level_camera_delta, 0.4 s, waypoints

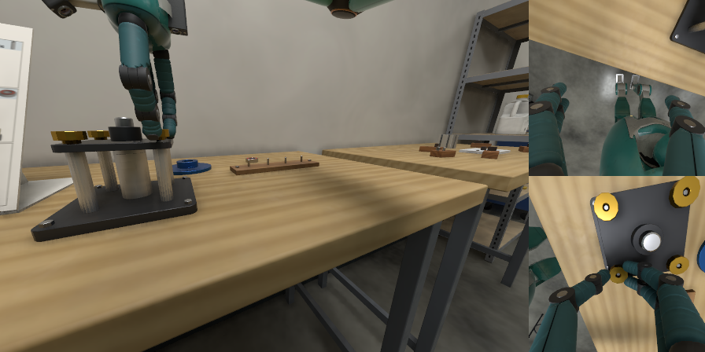R -132 -5 222, 0 100 0, -32 0 95, 16, tips 0 -17 146, 12 16 147, -12 17 147. L -264 -74 -13, 0 100 0, 76 0 65, 126, tips 0 75 145, 12 -74 147, -12 -74 147. Base. Camera 105, 0 26 97, 100 0 0

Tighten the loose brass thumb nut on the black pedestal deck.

R499500500500610500486t500513495i500492497m500489496 L500500501500500500500 B500500500
